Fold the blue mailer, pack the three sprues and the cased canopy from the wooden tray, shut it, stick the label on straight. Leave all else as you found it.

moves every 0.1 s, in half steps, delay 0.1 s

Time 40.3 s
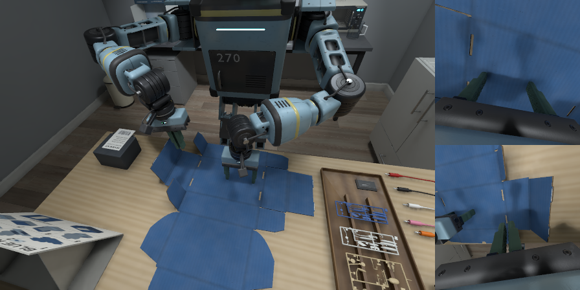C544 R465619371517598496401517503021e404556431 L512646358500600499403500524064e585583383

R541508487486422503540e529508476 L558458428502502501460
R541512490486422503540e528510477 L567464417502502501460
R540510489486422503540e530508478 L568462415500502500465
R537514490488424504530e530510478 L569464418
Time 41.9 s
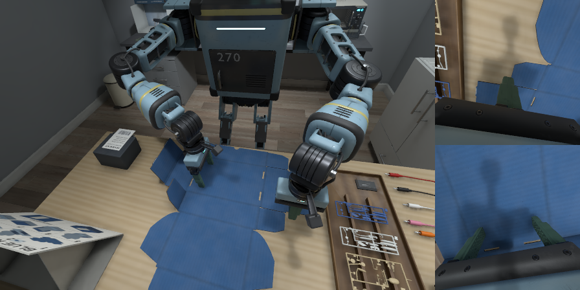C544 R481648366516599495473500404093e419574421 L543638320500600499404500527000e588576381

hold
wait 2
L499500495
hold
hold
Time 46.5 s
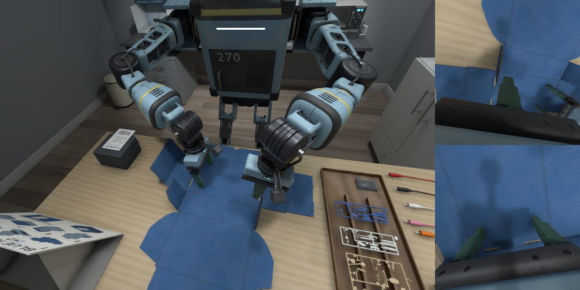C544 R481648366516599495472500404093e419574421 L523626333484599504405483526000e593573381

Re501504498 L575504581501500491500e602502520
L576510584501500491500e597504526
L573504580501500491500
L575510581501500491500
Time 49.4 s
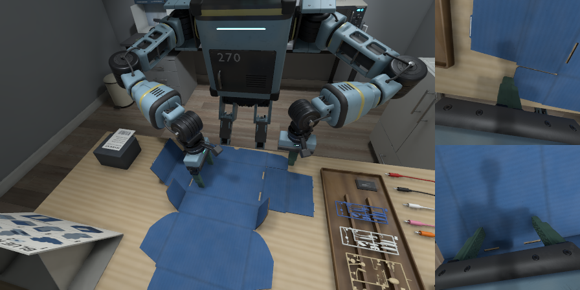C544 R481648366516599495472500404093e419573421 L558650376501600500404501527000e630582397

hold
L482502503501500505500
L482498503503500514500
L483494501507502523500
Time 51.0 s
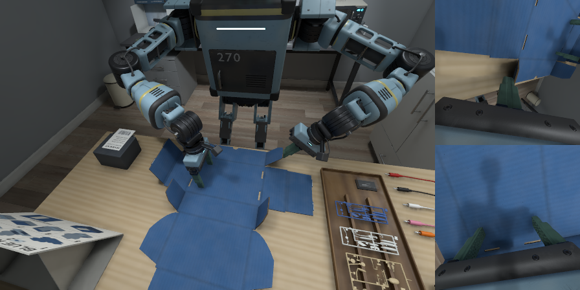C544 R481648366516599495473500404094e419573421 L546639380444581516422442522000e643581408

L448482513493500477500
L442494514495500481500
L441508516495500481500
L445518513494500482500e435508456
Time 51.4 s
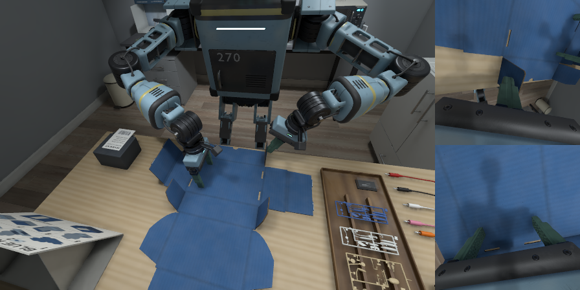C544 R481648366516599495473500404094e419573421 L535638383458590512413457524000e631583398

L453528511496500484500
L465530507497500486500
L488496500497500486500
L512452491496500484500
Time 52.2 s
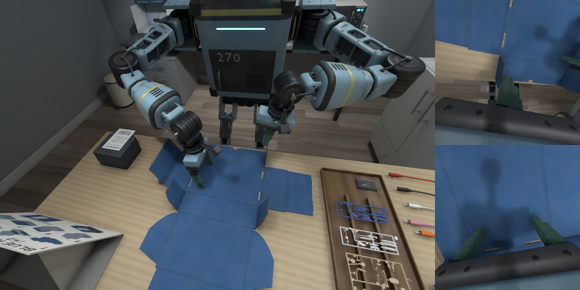C544 R481648366516599495473500404094e420573421 L534625381482598504405482526000e620574390

hold
L499502497
hold
hold
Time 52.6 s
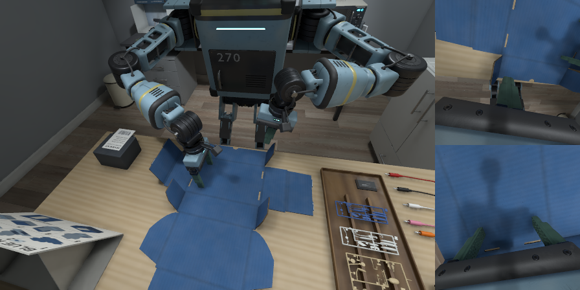C544 R481648366516599495473500404094e419573421 L535625381483598505405482526000e620574389

L527494463498500496540
L555486428497500493540e527476509
L569482413498500492540e530472512
L569484413500500493540
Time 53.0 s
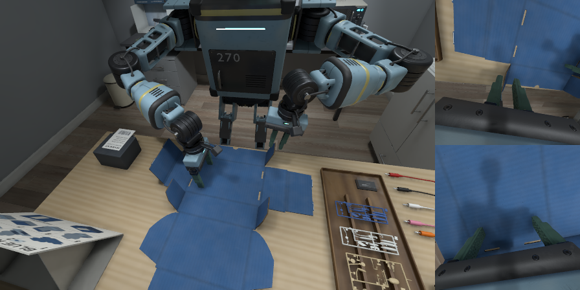C544 R481648366516599495473500404094e419573421 L544623369487599503404487526035e624570391

L565494416498500492540
L560508422497500493540
L542534432499500495526
L524558445
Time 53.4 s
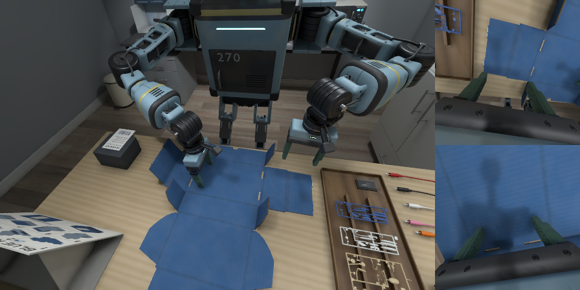C544 R481648366516599495473500404094e419573421 L556624353491600502404491526090e626570392

L508574456
L499572467498500499500
L495546481
L498516492
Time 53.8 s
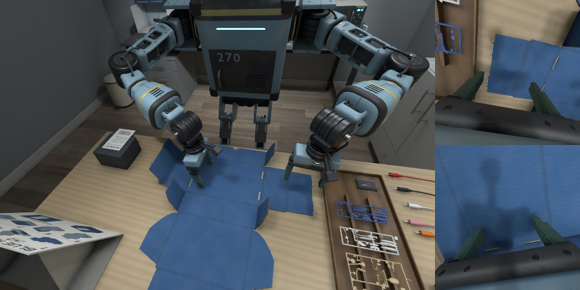C544 R481648366516599495473500404094e419573421 L557637346493600503404492526090e622575391

Le501492498
hold
hold
L500520500
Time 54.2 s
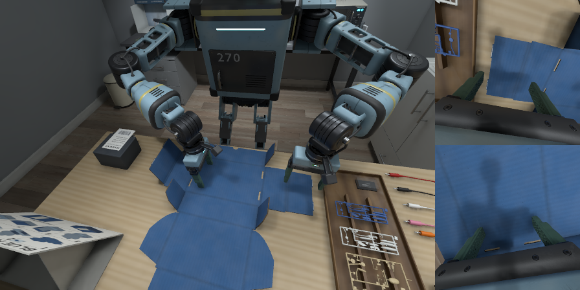C544 R481648366516599495473500404094e419573421 L557638346492600502404492527090e622574391

L501538498
L498548499
L498546499
L498536499
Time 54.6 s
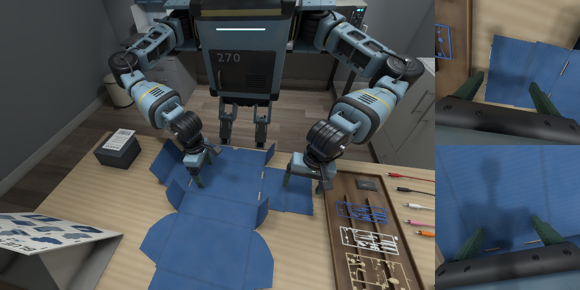C544 R481648366516599495473500404094e419573421 L557646346492600502404492526090e621579391

L498524499
L494512499
L490508501
L485506502
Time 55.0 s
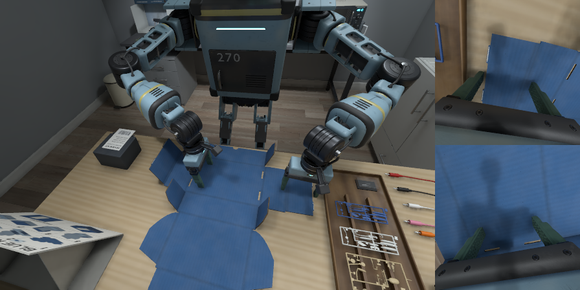C544 R481648366516599495473500404094e419573421 L557649346494600502404493526091e620580391

L482506503
L487504502
L489502503
L489496503501502505500
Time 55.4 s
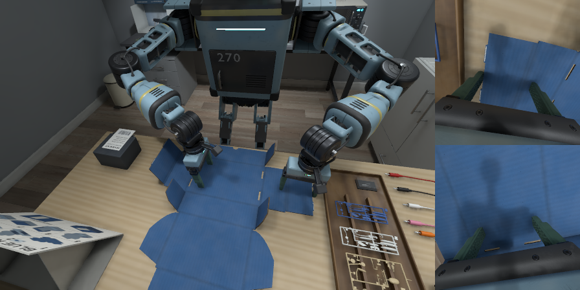C544 R481648366516599495473500404094e419573421 L556649346494600501404494526091e619580390

L489490503504502509500
L490480501506500520500
L492472502510500534500
L492464502512500542500
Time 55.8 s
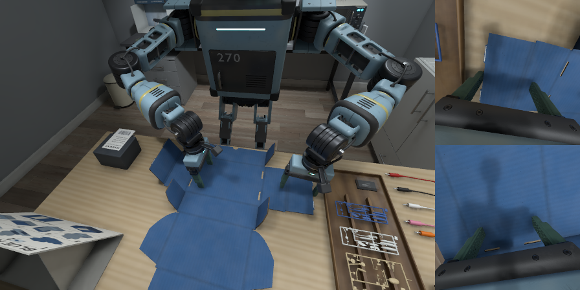C544 R481648366516599495473500404094e419573421 L556645346482598505405482526091e623580392

L490460501513502548500
L487460502513502548500
L485464502512500545500e524504519
L485468502510500537500e517504515
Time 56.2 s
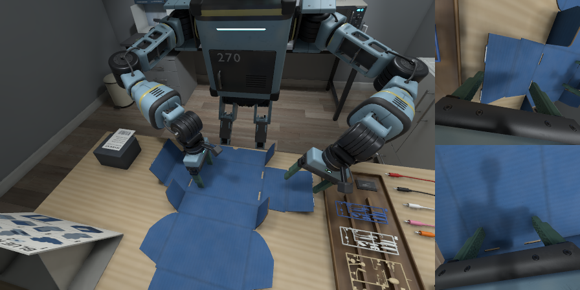C544 R481648366516599495473500404094e420573421 L554637347452587514417450524090e630581397

L494472499508500529500e514506511
L484482504506500518500
L473490507501500505500
L468500506497500486500
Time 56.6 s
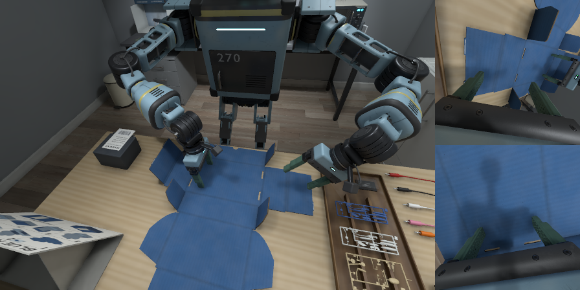C544 R481648366516599495473500404094e419573421 L551632348441579516424439521090e631582398

L476512504493500473500
L487510502495500481500
hold
hold
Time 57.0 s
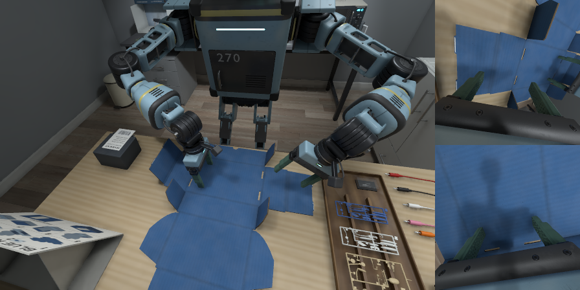C544 R481648366516599495473500404094e419573421 L547634349451586514417450523090e628580395

L502502497500500500500
L500504496499500497460
L502510497496500484460
L504514498492500471460
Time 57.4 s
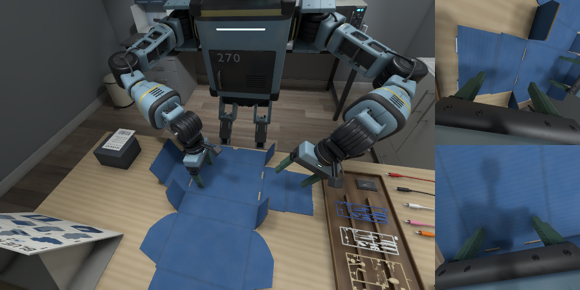C544 R481648366516599495473500404094e419573421 L548634349456589513414454524071e627579395

L505516496490500466460
L508518495490500466460
L508516495492500467460
L505514496493500470466
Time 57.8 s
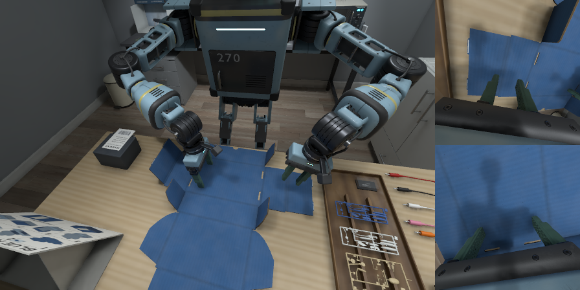C544 R481648366516599495473500404094e419573421 L549637348479598506406478526020e622577391

L505512496494500475500
L505510496495500481500e481488489
hold
L499502497499500497500
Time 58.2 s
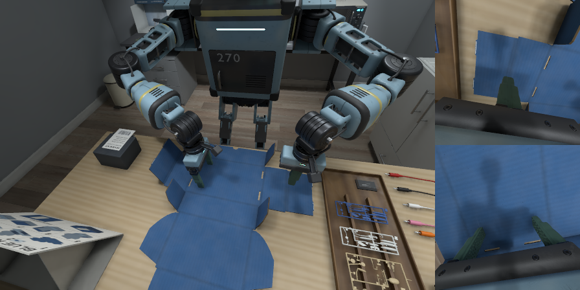C544 R481648366516599495473500404094e419573421 L550639348493600502404493527000e618575388

hold
hold
L542502486499500497500
L583500476498500492500
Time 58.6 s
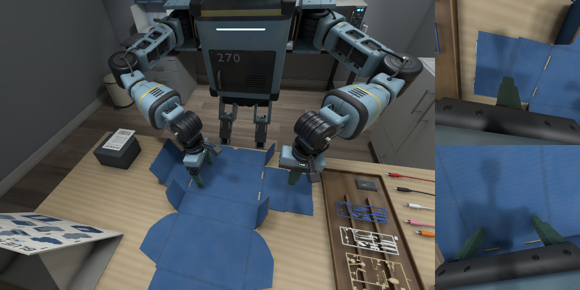C544 R481648366516599495473500404094e419573421 L553639347494600502404494527000e619575389

L602500471498500492500
L592504472498500492500
L557520483
L518538494
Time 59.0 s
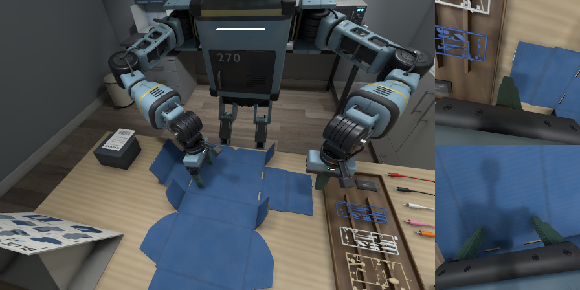C544 R481648366516599495473500404094e419573421 L571640342499600500404499527000e627574393

L501546498e492512498
L497546498
L497536498
L496524500
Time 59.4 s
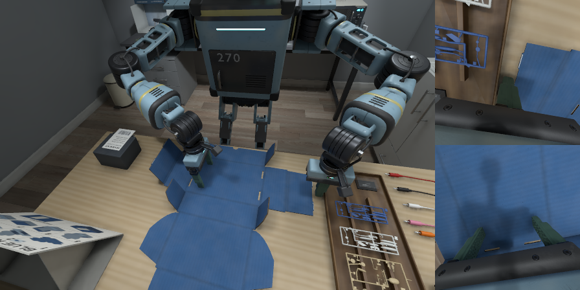C544 R481648366516599495473500404094e419573421 L570649342500600500404500527000e625577393

L493510500
L487508502
L485508502
L482506503
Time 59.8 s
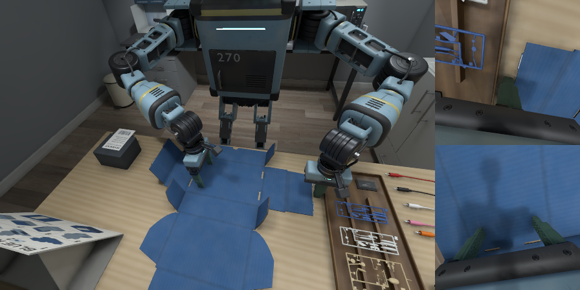C544 R481648366516599495473500404094e419573421 L570650343500600500404500526000e625577393

hold
L490504501
L492500502503502511500
L492496502505502522500
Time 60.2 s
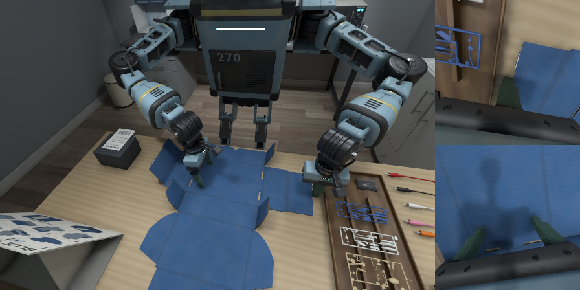C544 R481648366516599495473500404094e419573421 L569650343498600500404498527000e625578393

L490490501509500531500
L490486501511500535500
L488482500513500541500
L487480502512500545500
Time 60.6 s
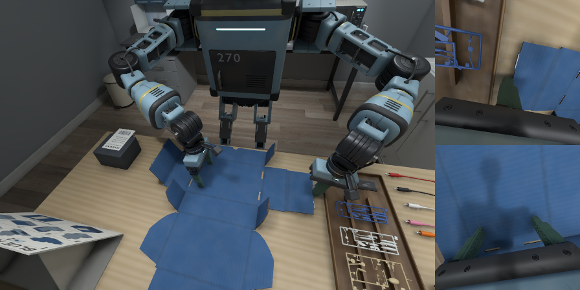C544 R481648366516599495473500404094e419573421 L568647343475596508407473525000e630579397

L482480503511500547500
L479482504512502542500
L476482504510502537500e506510509
L474484505507500530500
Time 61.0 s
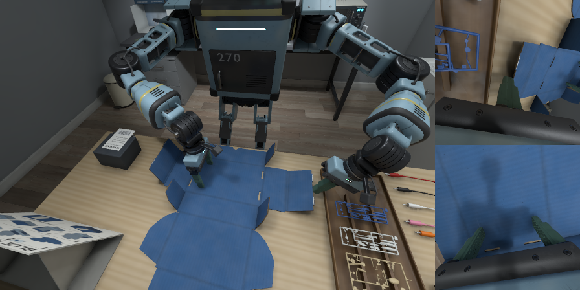C544 R481648366515599495473500404094e419573421 L567643343447584515419445522000e634582400

L465488507505500519500
L456490511503502507500
L445482513500502493500
L452464510496500484500
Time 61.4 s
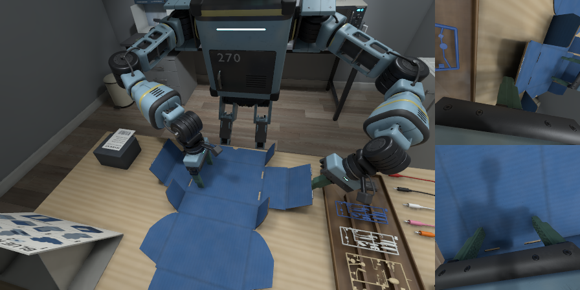C544 R481648366516599495473500404094e419573421 L559639345443581516422441522000e633582399

L443454512494500482500
L431456517495500481500
L418468523495502481500
L420490524495502478500e451482465
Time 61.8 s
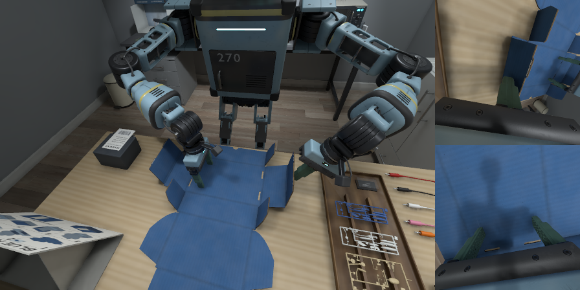C544 R481648366516599495473500404094e419573421 L546630349456589512414454524000e627577394

L428512522495500481500e445490467
L444522515497500482500e450498474
L471498506497500482500e463488480
L494462499495500481500e479470485
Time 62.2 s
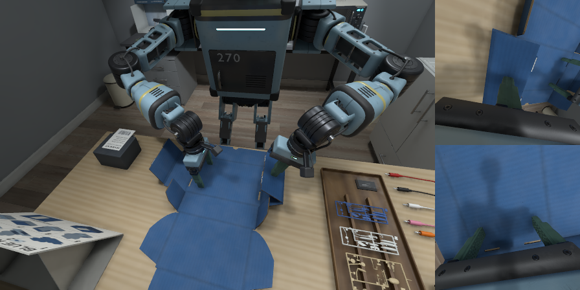C544 R481648366516599495473500404094e419573421 L535631352469595509409468525000e617575388

L505432496494502480500e482454487
L508426498495502478500e481450486
L507448497496500484500
hold
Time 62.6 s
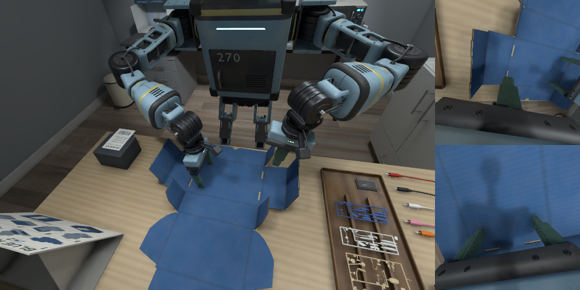C544 R481648366516599495473500404094e419573421 L536618352483598505405482526000e613566385

hold
hold
L485504521497530498540
L472508546491560495540
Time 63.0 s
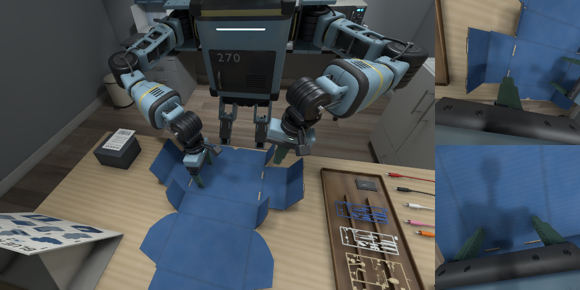C544 R481648366516599495473500404094e419573421 L535618354484599505408484535000e613566385

L467512557488570493540
L467512557487572494540
L468510556490572494536e475496492
L467510557490572494500e470492491
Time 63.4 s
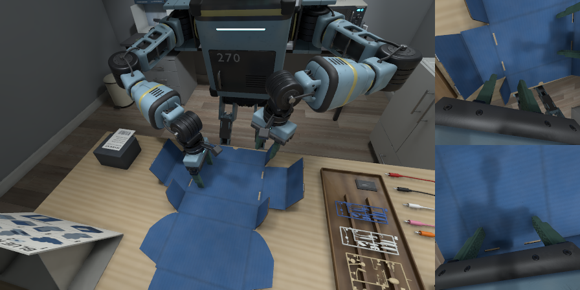C544 R481648366516599495473500404094e419573421 L528620367491600502438493578057e608566383

L466510556490570494500e466494491
L465512558490570494500
L468522560490570494500
L470534561490568494500
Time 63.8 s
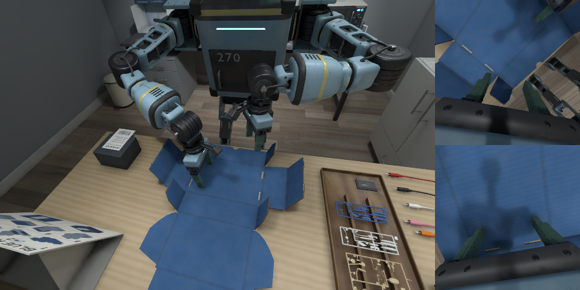C544 R481648366516599495473500404094e420573421 L521623380496600497487502599064e600566382

L472548561491562495500
L476556555493552496500
L485566536495532497500e472528499
L493568515498516499500e485528502
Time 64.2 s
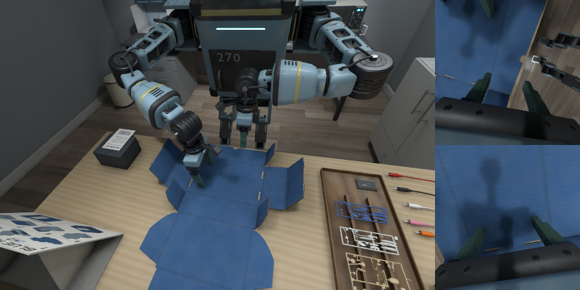C544 R481648366516599495473500404094e419573421 L516634392498600492525508597064e592571381

L499546502
hold
L499502497
hold
L499504497
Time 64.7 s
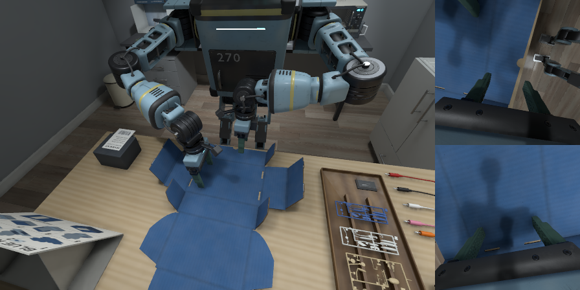C544 R481648366516599495473500404094e419573421 L515640392497600492527508596064e592574381

L501518498
L501532498
L499538497
L499536495
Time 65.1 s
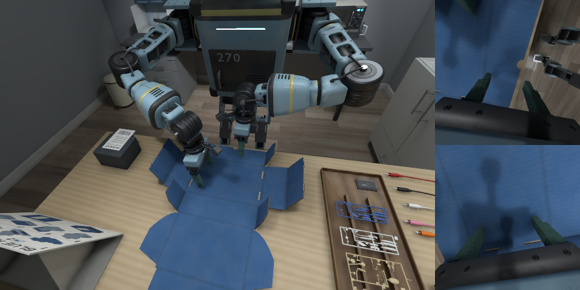C544 R481648366516599495473500404094e419573421 L515645392498600493527508596064e591577382

L499528495
L500516493
L498508487
L497506482
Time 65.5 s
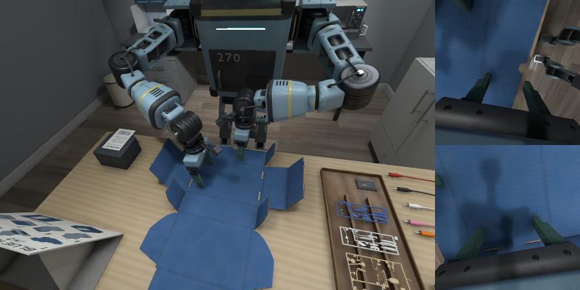C544 R481648366516599495473500404094e420573421 L515649391498600493527507596065e591579382

L495506478
L496506476
L495504481
L498502485
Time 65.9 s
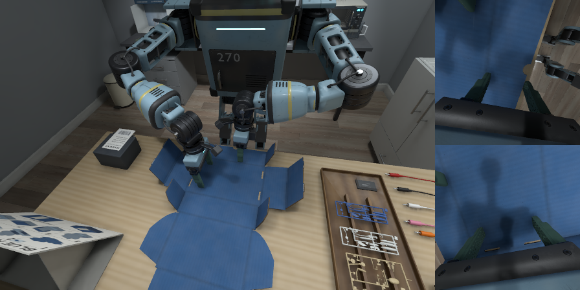C544 R481648366516599495473500404094e420573421 L515649389498600495527506596065e590579382

L498496485492500502500
L498490485488498504500
L497480486480498506500
L496472488469500509500
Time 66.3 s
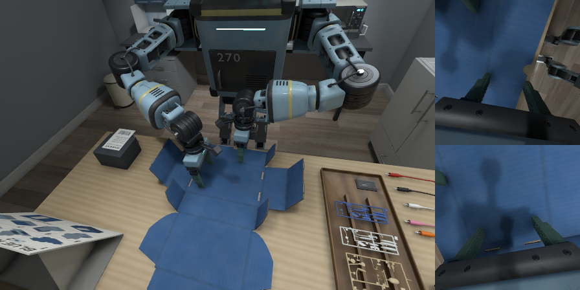C544 R481648366516599495472500404094e419573421 L515647389497599488527513596065e591578382

L495466490460500511500
L498466496457500513500
L499466497457500513500e490486497
L500468496460500511500
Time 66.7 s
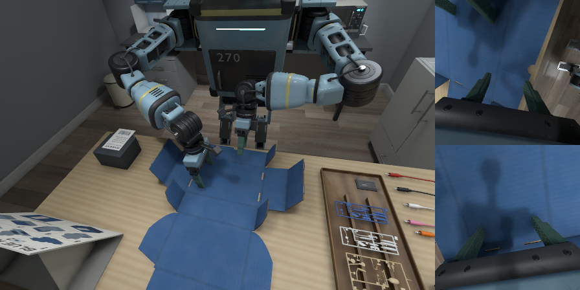C544 R481648366516599495472500404094e419573421 L514640388488590458524544587064e590575381

L500472493466500510500
L497478489473500507500
L494486480489500503500
L493492470507500497500
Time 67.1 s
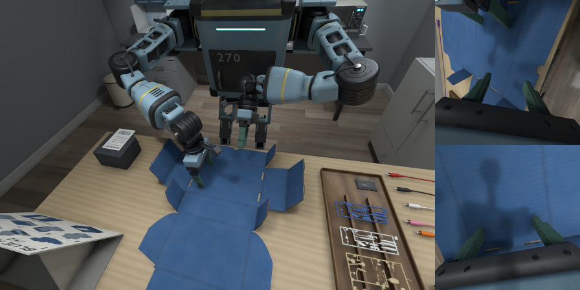C544 R481648366516599495472500404094e419573421 L513634385483580442522560577064e589574381

L492500460526498492500
L488506458540500489500
L489512460551500486500
L492518467556500485500
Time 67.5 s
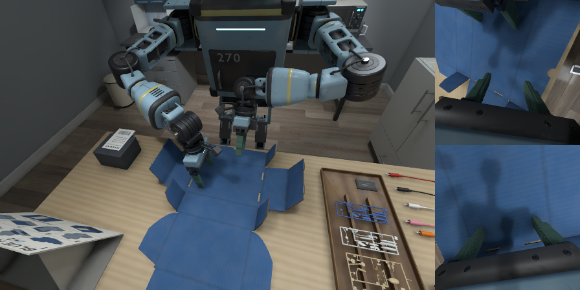C544 R481648366516599495472500404094e419573421 L511635377491593465525536590064e591570381

L493526477555500487500
L497534486549500488500
L500540493538500491500
L500544496527500493500e476522504
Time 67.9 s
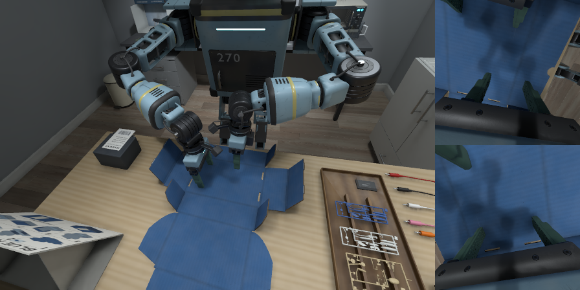C544 R481648366516599495472500404094e419573421 L511642374500600501526499596064e586574381

L498540496
L499534497503500499500
L500532500
L499526497
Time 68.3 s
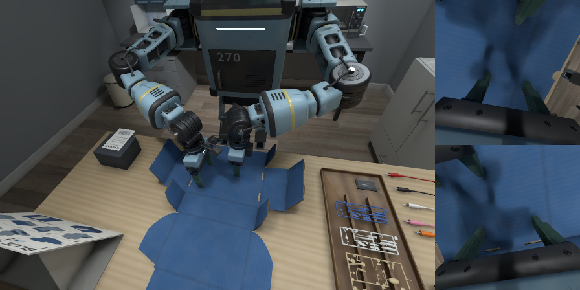C544 R481648366516599495472500404094e420573421 L510648373501600506527494596063e584577382

L501528498
hold
hold
R503518507 L500520500
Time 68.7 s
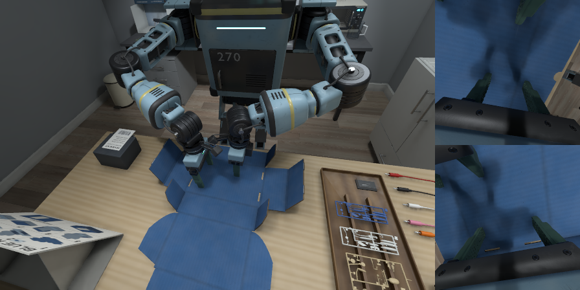C544 R481648366516599495472500404093e420573421 L510649373501600504526496596062e584577382

R502514508 L500512500
R502514513501498498500 L500512507
R503514518501496498500 L501512514505498499500
R504514524502496501500 L503514523505496499500
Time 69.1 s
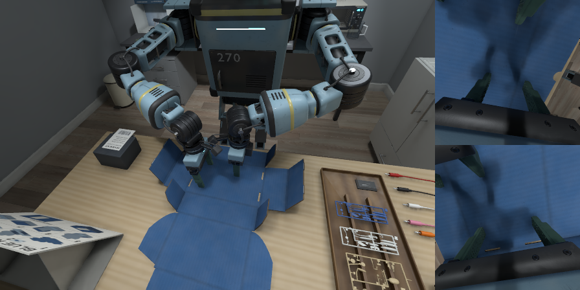C544 R481648367517598495474500404093e419573422 L510648374501600505526495597064e584577382

R505514526502496501500 L504514528505496499500
R504514524502494501500 L506512529505496499500
R504514521 L505512526
R503514518 L504512521
